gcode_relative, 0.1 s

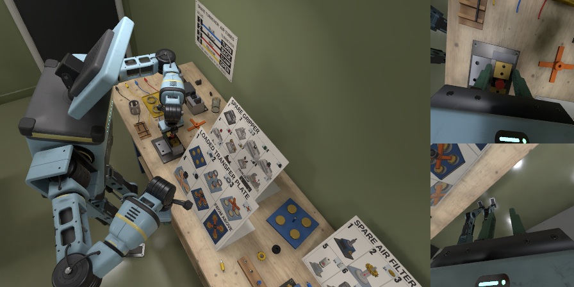R 325 -347 171, 0 0 -100, 0 -100 0, 31. L 336 134 81, -11 25 -96, 91 42 0, 45. Base. Camera 399 -783 1170, 11 61 -79, 99 -10 6

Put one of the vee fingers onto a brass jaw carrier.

T2 G91 G1 X0.0 Y0.1 Z12.2 A-0.5 B-0.5 C0.0 S44.8
